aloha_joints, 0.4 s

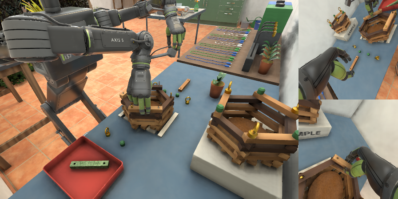R joints 105 6 -108 87 81 -102 135, 504 -46 114, -1 -1 -100, 52 -86 1, 13, tips 14 33 124, 24 61 125, 7 61 125, -10 43 55, -22 41 51. L joints 106 86 -89 117 100 -68 0, 409 328 195, -1 -1 -100, -84 54 0, 34, tips 15 -22 125, 24 -71 125, 6 -71 125, -10 -40 66, -22 -39 59. Torso joints 392. Base. Camera 758 -379 482, -45 64 -62, 83 56 -3
[1.856, 1.496, -1.550, 2.049, 1.744, -1.187, 0.003, 0.36, 0.015, -0.022, 0.125, 0.024, -0.071, 0.125, 0.006, -0.071, 0.125, -0.010, -0.040, 0.066, -0.022, -0.039, 0.059, 1.837, 0.112, -1.883, 1.513, 1.407, -1.789, 2.356, 0.13, 0.014, 0.033, 0.124, 0.024, 0.061, 0.125, 0.007, 0.061, 0.125, -0.010, 0.043, 0.055, -0.022, 0.041, 0.051, 0.392, 0.000, 0.000, 0.000]

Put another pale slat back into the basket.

[1.722, 1.412, -1.631, 2.052, 1.419, -1.026, 0.382, 0.36, 0.016, -0.021, 0.125, 0.024, -0.071, 0.125, 0.006, -0.071, 0.125, -0.010, -0.040, 0.065, -0.022, -0.039, 0.059, 1.857, 0.120, -1.866, 1.517, 1.418, -1.802, 2.344, 0.37, 0.014, 0.021, 0.124, 0.024, 0.072, 0.125, 0.007, 0.072, 0.125, -0.010, 0.040, 0.060, -0.022, 0.040, 0.054, 0.392, 0.000, 0.000, 0.000]
